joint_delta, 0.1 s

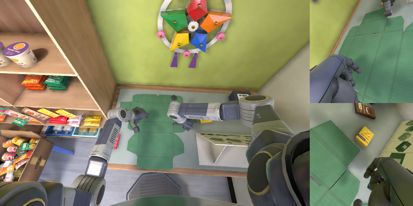R joints 32 56 -120 72 47 -77 153, 421 -201 909, -1 21 -98, 2 -98 -21, 30, tips 16 16 107, 16 78 107, 6 44 74, -10 40 66, -21 39 60. L joints -6 11 -9 69 29 -53 -51, 465 37 921, 0 1 -100, -60 80 1, 49, tips 15 -3 125, 15 -91 125, 6 -43 74, -10 -40 66, -22 -39 59. Torso joints 840. Base. Head -6 57. Camera 103 -7 1687, 54 -5 -84, -10 -99 0

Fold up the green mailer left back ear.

R512479493470481526484500t500500500i500500500m501500500r500500500l501500500 L490544482404576498368499t500500500i500500500m500500500r500500500l500500500 B500500500
